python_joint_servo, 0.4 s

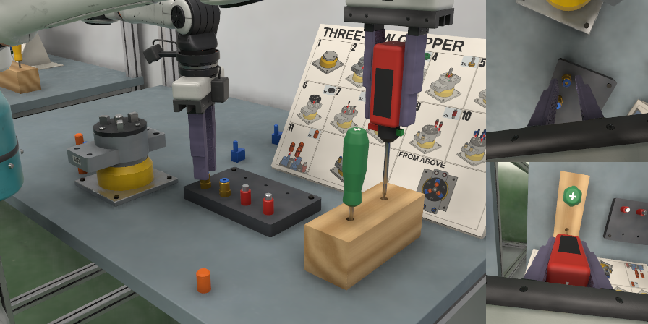R joints 103 40 -95 62 97 -98 7, 577 -335 199, 0 -1 -100, -25 97 -1, 42. L joints 84 3 -90 83 84 -89 35, 428 -58 58, 0 0 -100, 71 70 0, 31. Torso joints 384. Base. Camera 53 -853 414, 46 81 -37, 86 -50 -3
right.servo_j([1.801, 0.700, -1.655, 1.080, 1.691, -1.713, 0.126])
right.gripper.move(0.042)
left.servo_j([1.463, 0.046, -1.572, 1.454, 1.460, -1.551, 0.619])
left.gripper.move(0.031)
torso.move(0.384)
base.move(0.000, 0.000, 0.000)

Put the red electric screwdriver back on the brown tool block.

right.servo_j([1.787, 0.709, -1.654, 1.097, 1.685, -1.699, 0.133])
right.gripper.move(0.032)
left.servo_j([1.449, 0.049, -1.582, 1.456, 1.446, -1.539, 0.619])
